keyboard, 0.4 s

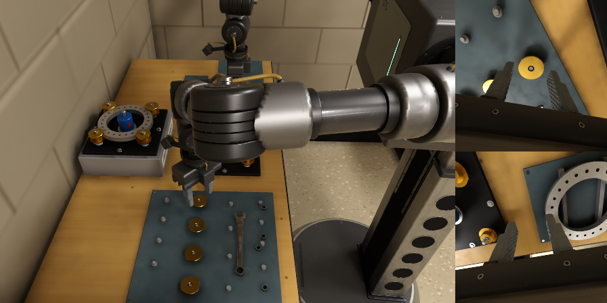R 24 634 956, 0 100 0, 3 0 100, 42. L -70 690 584, -1 100 0, 73 0 68, 50. Base. Camera 727, 0 68 73, 100 0 0

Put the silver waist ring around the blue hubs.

R> d13 f3 w73 x5
